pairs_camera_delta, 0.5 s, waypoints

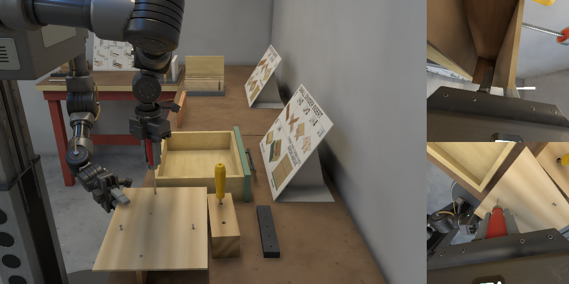R -170 48 995, 0 91 42, 82 24 -52, 27. L -244 177 995, 67 31 -68, 0 -91 -42, 22. Base. Camera 1469, 0 -91 -42

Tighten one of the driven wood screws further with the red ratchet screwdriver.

R: position x=+1 y=+8 z=+4 rotation rx=+0.4 ry=+12.3 rz=+5.7 grip=-27 | L: position x=+1 y=+0 z=+0 rotation rx=-0.4 ry=-0.6 rz=-0.3 | base forward=+0 left=+0 turn_left=+0.0
